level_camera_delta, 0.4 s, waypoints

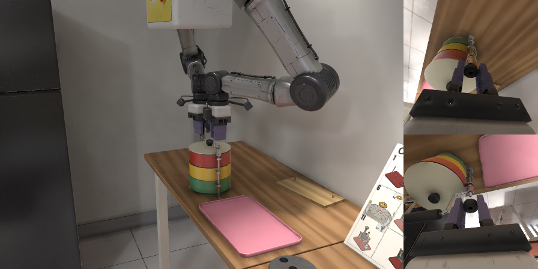R 50 338 1181, 1 100 0, 31 0 -95, 26. L -3 366 1351, -1 100 0, 73 0 69, 26. Base. Camera 562, 0 27 96, 100 1 0

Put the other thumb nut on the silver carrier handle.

R501507500500500500474 L501499501500500500474 B500500500
